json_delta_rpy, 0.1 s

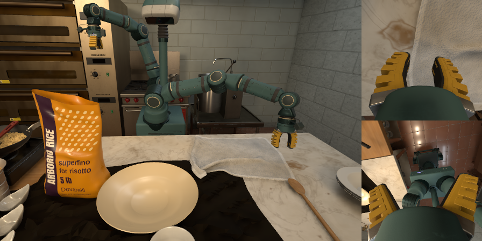R 390 49 448, 0 0 -100, 0 -100 0, 87. L -510 563 82, 4 17 -98, 99 -17 1, 41. Camera 5 1302 490, -8 -93 -36, -100 8 2

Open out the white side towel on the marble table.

{"left": {"position": {"x": -0.5, "y": 0.5, "z": -0.2}, "grip": 0.46}}
